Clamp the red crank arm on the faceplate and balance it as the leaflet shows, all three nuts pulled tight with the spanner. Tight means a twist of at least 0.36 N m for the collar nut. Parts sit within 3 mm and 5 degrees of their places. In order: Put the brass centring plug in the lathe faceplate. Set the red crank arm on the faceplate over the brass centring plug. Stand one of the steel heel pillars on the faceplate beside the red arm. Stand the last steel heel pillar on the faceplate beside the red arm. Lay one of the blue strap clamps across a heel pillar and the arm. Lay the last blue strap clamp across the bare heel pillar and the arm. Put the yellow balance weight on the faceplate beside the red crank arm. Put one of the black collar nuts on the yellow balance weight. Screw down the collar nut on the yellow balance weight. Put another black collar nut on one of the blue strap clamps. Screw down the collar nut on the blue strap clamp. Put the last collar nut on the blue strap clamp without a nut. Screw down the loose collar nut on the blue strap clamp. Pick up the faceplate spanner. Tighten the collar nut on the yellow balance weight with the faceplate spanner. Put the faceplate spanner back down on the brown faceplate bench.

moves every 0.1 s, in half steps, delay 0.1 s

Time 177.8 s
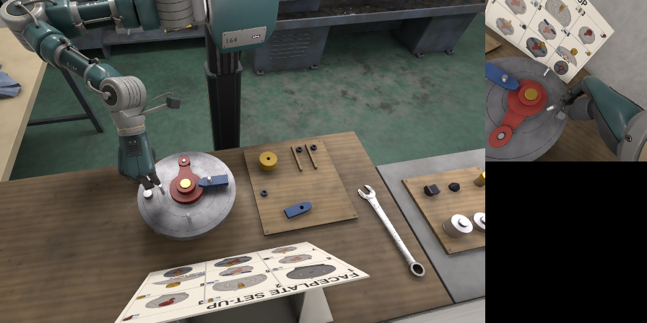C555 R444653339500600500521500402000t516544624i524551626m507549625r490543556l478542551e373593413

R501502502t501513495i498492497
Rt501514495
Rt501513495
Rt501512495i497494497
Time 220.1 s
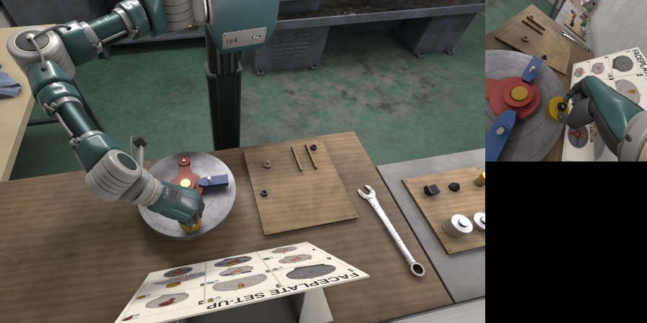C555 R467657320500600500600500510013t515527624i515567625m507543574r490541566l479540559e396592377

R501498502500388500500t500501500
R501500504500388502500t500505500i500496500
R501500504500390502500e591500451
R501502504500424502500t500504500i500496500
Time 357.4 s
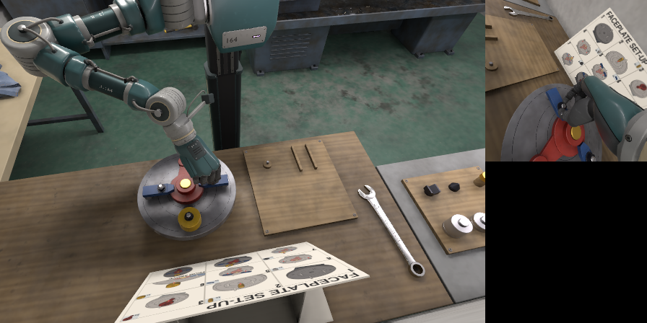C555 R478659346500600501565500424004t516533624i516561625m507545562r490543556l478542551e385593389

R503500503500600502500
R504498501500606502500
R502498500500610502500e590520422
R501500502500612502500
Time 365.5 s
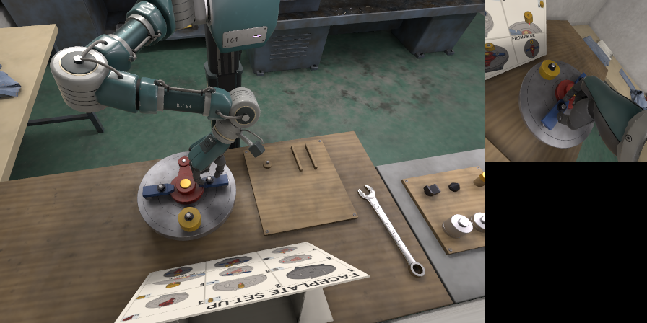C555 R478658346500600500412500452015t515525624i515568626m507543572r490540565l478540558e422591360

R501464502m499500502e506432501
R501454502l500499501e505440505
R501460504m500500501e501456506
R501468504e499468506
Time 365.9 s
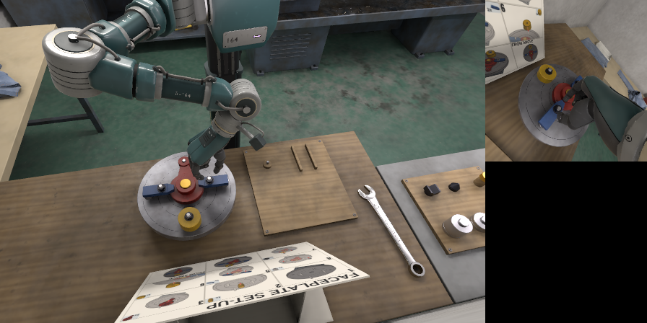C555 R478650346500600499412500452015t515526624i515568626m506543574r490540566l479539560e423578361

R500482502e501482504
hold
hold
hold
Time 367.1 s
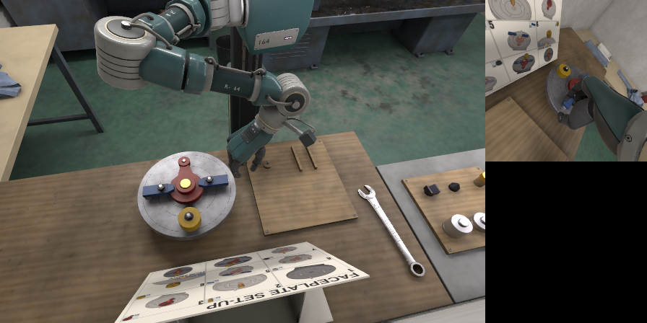C555 R506647345500600500413500451015t515526624i515568626m506543574r490540566l478539560e447575359

B513537500
B509523500
B504509500
hold
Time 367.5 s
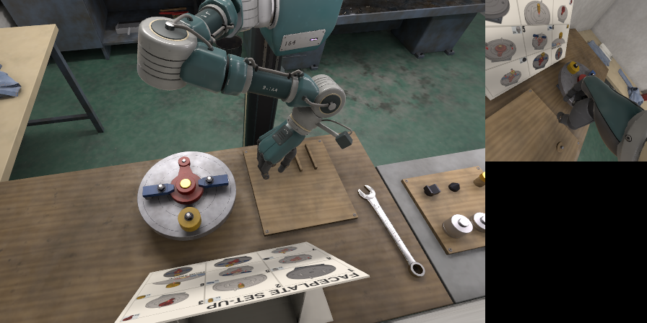C555 R521647344500600500413500452015t515526624i515568626m506543574r490540566l478539560e464575359

hold
hold
hold
hold
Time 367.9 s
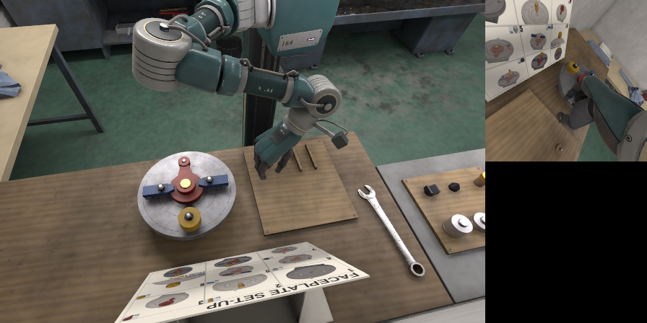C555 R519647344500600500412500452015t515526624i515568626m506543574r490540566l478539560e464575359

hold
hold
hold
R514496501500488500500e510484500
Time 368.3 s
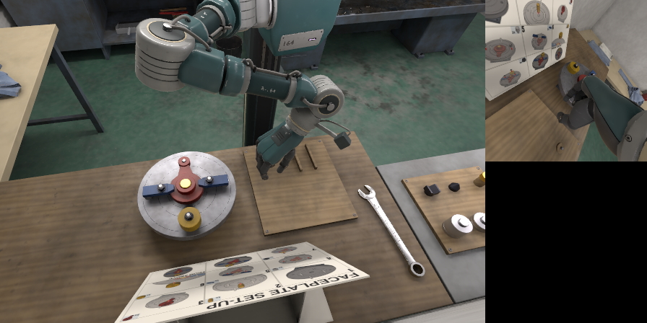C555 R519647344500600500413500452015t515526624i515568626m506543574r490540566l478539560e464575359

R529494499500476502500e519470498
R538500497498466501500e523478497
R540510497498464500500e515494495
R538514497500462500500e514502495
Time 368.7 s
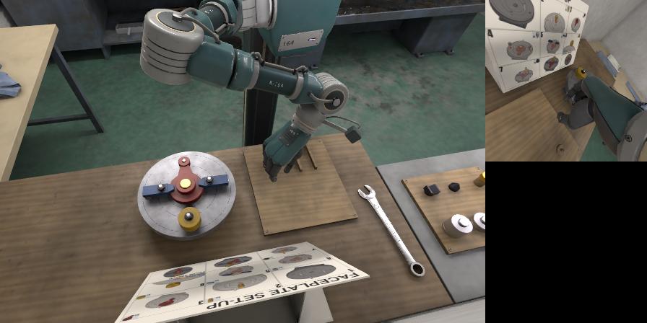C555 R525647343500600499423499436015t515526624i515568626m506543574r490540566l478539560e468571359

R538516495500462502500e516504493
R540516495498462501500e516504493
R542516497498462500500e508516494
R540514497498462500500
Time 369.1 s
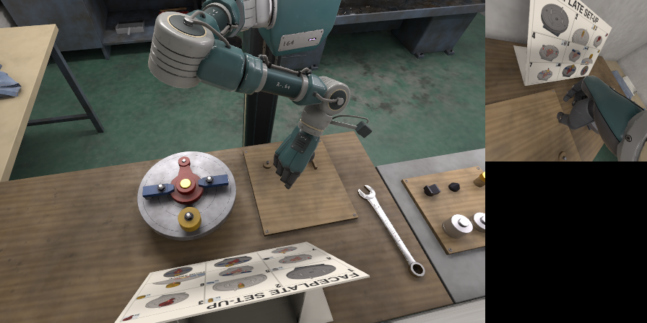C555 R534651341499600498445498417015t515526624i515568626m506543574r490540566l478539560e472571357

R538514497498462500500
R540514497500462500500
R540514497500462500500
R540514495498462500500
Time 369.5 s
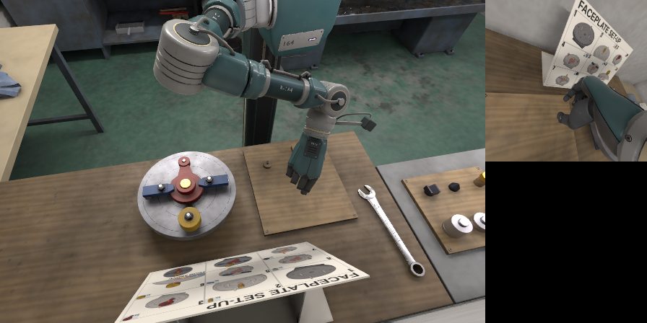C555 R542654340499600498471498404015t515526624i515568626m506543574r490540566l478539560e474574356

R540514497498462500500
R538514497498462500500e504502499
R538514495498462500500e502502499
R540514495499462498500e502506499
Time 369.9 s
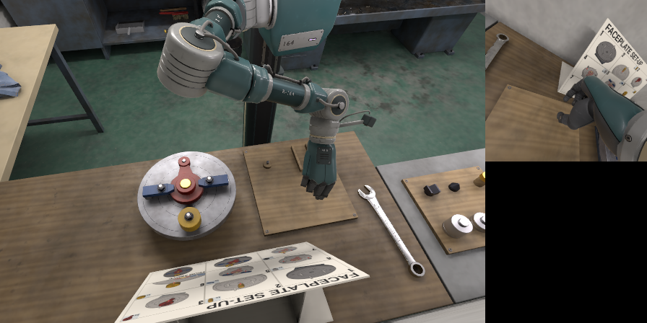C555 R550658338499600497499497400015t515526624i515568626m506543574r490540566l478539560e476575355

R538516497499462498500
R538514495498462500500
R538514495498462500500
R540514497499462498500
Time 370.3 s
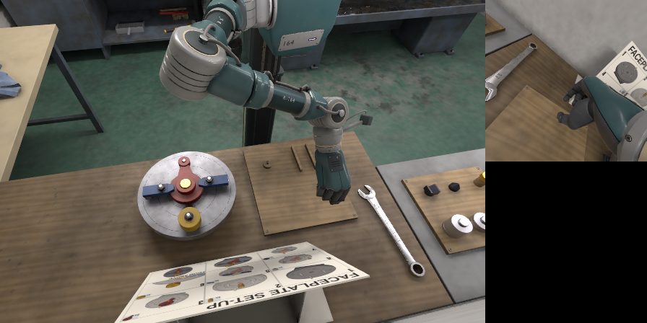C555 R559661337501600496528496404015t515526624i515568626m506543574r490540566l478539560e477577355

R540514497499464498500e509504498
R540514497498464500500
R540514495498462500500
R538514495499462498500
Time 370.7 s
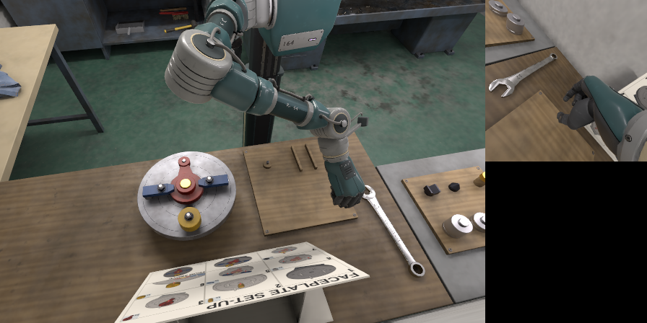C555 R568665335502600496557495418015t515526624i515568626m506543574r490540566l478539560e480578354

R538514495499462498500
R538514497500462498500e521500497
R540514495500462500500e530494497
R540514495498462500500e530500497
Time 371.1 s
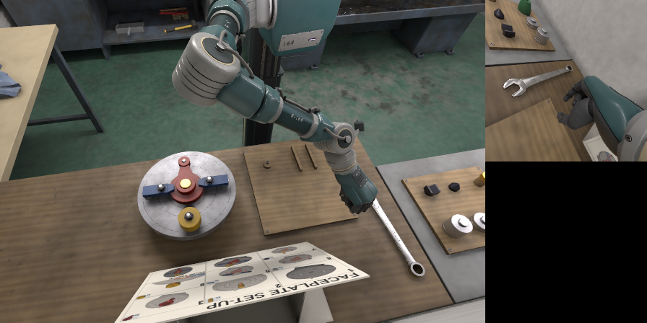C555 R576668334504600497575495435015t515526624i515568626m506543574r490540566l478539560e483579354

R538514495499462498500e530506497
R536514496500462498500e531504497
R536514496500464498500e544498498
R531512497499470498500e547488501
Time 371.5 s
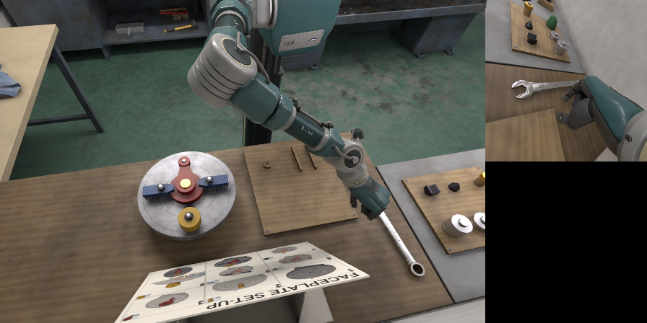C555 R585672332506600498592494462015t515526624i515568626m506543574r490540566l478539560e492578353

R527508498498474500500e543490502
R524508495498478500500e525516498
R530510497498474500500e492570492
R535514500500466500500
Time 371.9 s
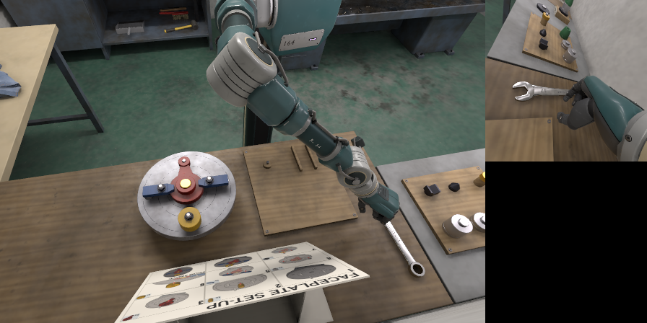C555 R590674331507600498597493477015t515526624i515568626m506543574r490540566l478539560e498578353

R533516498500462498500
R536516494499462498500
R540516497499462498500
R542516497499460498500
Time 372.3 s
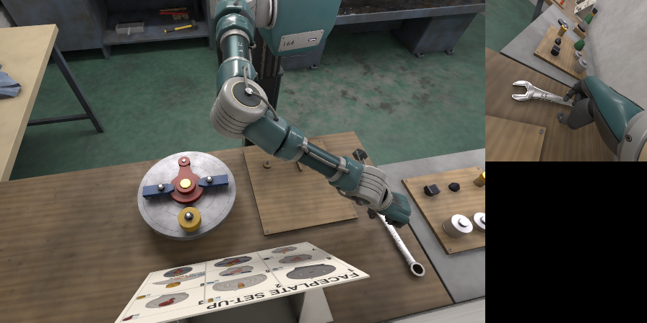C555 R598677329508600500600492504015t515526624i515568626m506543574r490540566l478539560e497600352

R538514497498464500500
R531510497500470500500
R520506501500480500500
hold
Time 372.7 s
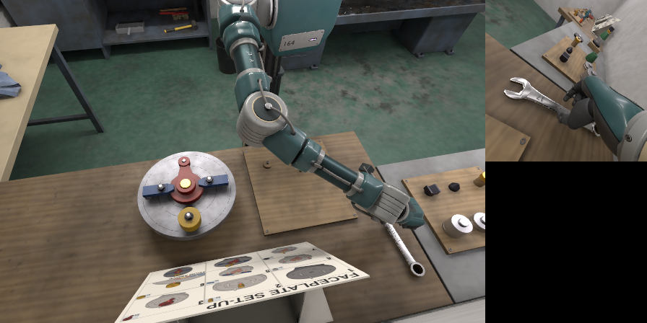C555 R605680329508600503596491528015t515526624i515568626m506543574r490540566l478539560e509611356

R501498502498498500500
R500498502
hold
hold
Rt500499500i499502500
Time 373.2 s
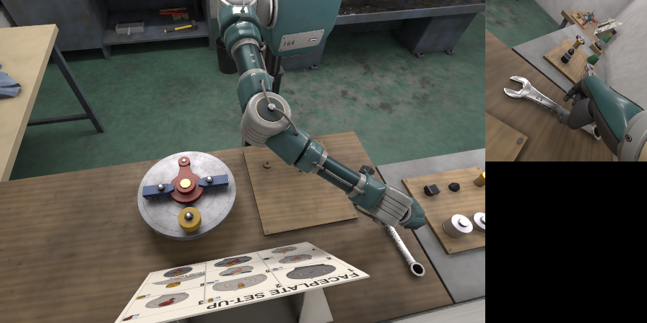C555 R606680328508600503595491530015t515526624i515568626m506543574r490540566l478539560e512612356

Rt500490502i499512502
Rt500476502i499523501
Rt500471500i500528499
Rt501473497i501524496
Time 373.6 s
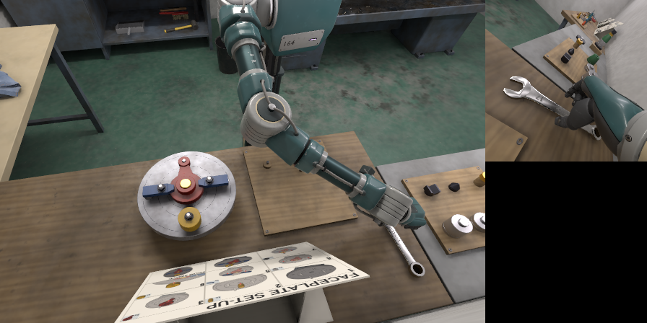C555 R606680328508600503595491530040t515509627i514586628m506543574r490540566l478539560e512612356

Ri501515497
Rt500492498
hold
hold
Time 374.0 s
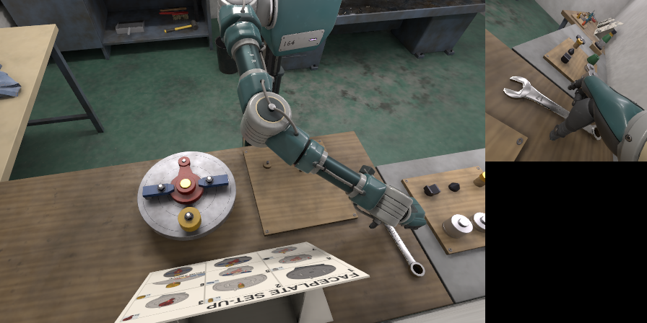C555 R606680328508600502595491530070t515489623i515605624m506543574r490540566l478539560e512612356

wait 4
R501504504t500503501i500490502
R499506504t500509501i500484501
R500508502t500511501i500484496
R500508502t500512500i500487489
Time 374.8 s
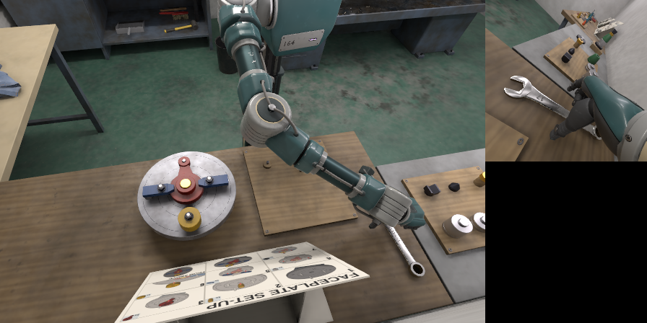C555 R606681329508600503595491530062t515492624i515596625m506543574r490540566l478539560e512613356

R501508502t500509496i501488483
R501506502t500510490i501489488
R501506502t500512483i501491494
R500508502t500510486i500497499
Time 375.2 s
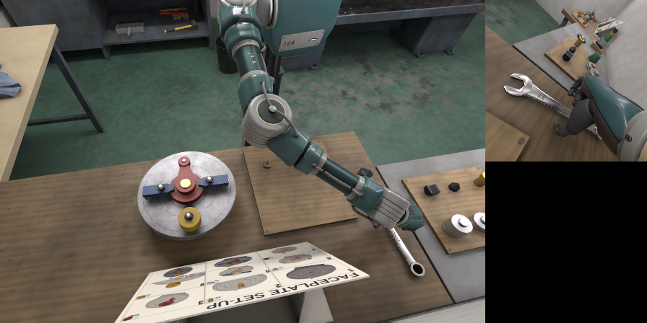C555 R606683328508600503595491530035t516509618i516576608m506543574r490540566l478539560e512614357

R500516502t501511492i500497500e509506504
R501526504t500501501i501496499m500500499l501500499e513512507
R501528502t500500499i500498500m500501500l501500500e514518510
R499526504t500503499m500501500e512518509
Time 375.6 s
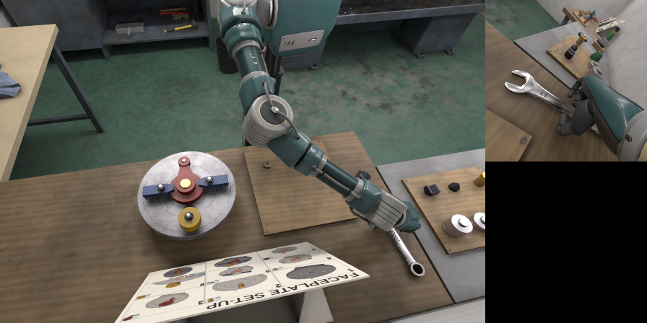C555 R606686328508600502595491530023t516519608i517572608m506543574r490540566l479539560e513615358

R500514502t500505497i500497499m500500499r500500499l500500499
Rt500509498i501493497m500500497r500500497l500500498
Rt501510498i502491496l501500497
R503504505t501500501i499504501m500500502r500500501l500500501
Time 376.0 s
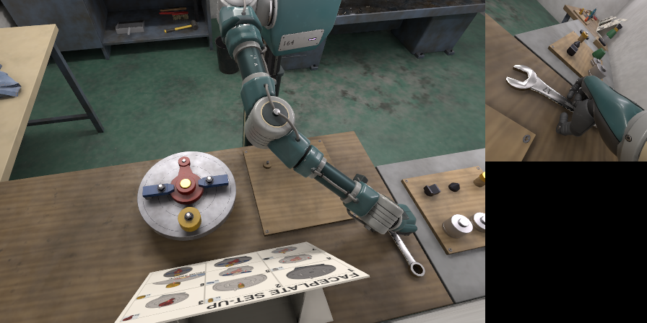C555 R605689328508600502595492530018t516522605i517568606m506544573r490540565l479539559e515617359

Ri499507503m500500502
Rt501497502i499503503m500500502
Rt501501502i500501501r500500501
Rt501502502
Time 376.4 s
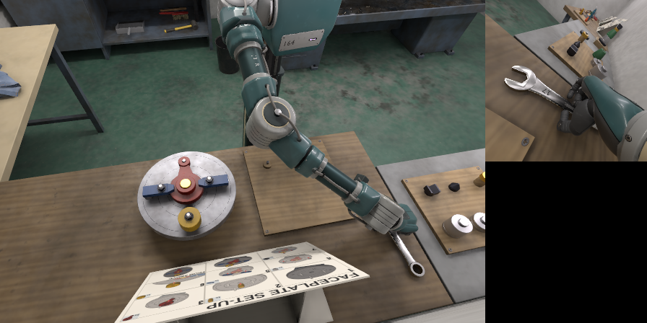C555 R606690328508600502595492530016t516525605i517570608m506544574r490540566l479539559e515617359

Rt501503501
Rt501503501
hold
hold
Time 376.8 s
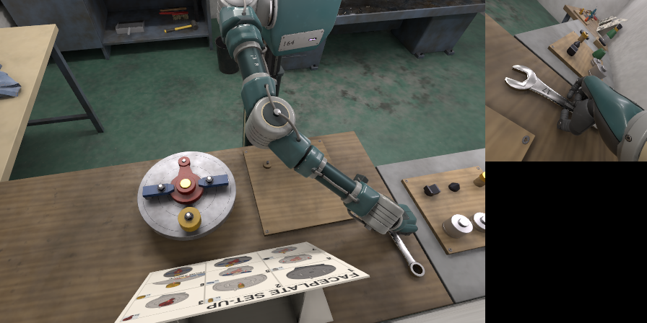C555 R605689328508600502595492530014t517528606i517570608m506544574r490540566l479539560e515617359

Rt500498500i500499499
Rt501501499i501495498m500500499r500500499l500500499
Rt501506498i501491497m500500497r500500497l501500497
Rt501509497i501490496
Rt501508498m500500497r500500497l501501497
Rt501509498i501493498m500500497r500500497l501501497
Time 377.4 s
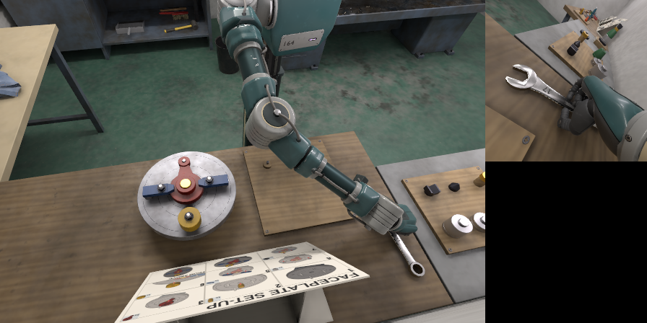C555 R605690328508600502595492530008t517530604i518564606m506544571r490540563l479539557e515617359

Ri501492498m500500497
Rm500500497r500500497l500500498
Rt501508497i501491497m500500497l500500498
Rt501509497m500500497r500501497l500500498
